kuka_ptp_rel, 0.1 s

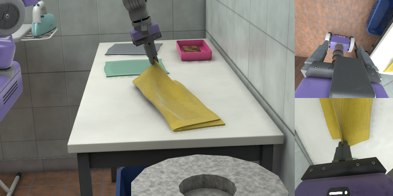R joints 48 46 14 75 -51 45 -22, 451 -577 871, 6 -26 -96, -23 94 -26, 4. L joints -38 37 -13 99 -12 54 35, 429 -13 1015, 0 0 -100, 0 -100 0, 94. Torso joints 242. Camera -1184 -518 1268, 95 -2 -31, -3 -100 -3

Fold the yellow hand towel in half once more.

R: PTP_REL {A1 0.05, A2 2.62, A3 0.08, A4 -4.16, A5 0.41, A6 1.10, A7 -1.63}
R: GRIP(6.1)
L: PTP_REL {A1 0.03, A2 0.06, A3 0.01, A4 -0.08, A5 0.01, A6 0.03, A7 -0.03}
